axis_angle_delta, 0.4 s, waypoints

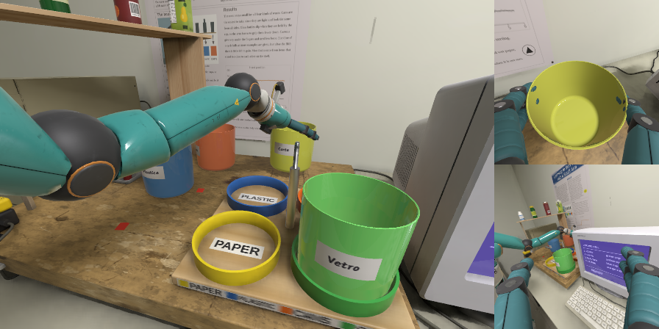R 346 -343 304, 54 84 -7, 83 -55 -13, 126, tips 0 -75 146, 12 74 147, -12 74 147. L 773 244 125, 85 -17 -51, -20 -98 -1, 119, tips 0 70 146, 12 -67 146, -12 -66 147. Base. Head 30 23. Camera 188 47 281, 80 46 -39, 50 -86 0

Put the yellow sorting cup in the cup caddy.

right position: 0.0 0.0 0.0
left position: -5.1 -0.1 3.8; rotation: 0.01 0.00 -1.00 6.4; gripper: 10.5; thumb: 0.0 -1.7 0.3; index: 0.0 1.6 0.3; middle: 0.0 1.6 0.3
base: 0.0 0.0 0.0
head: 0.0 -0.1
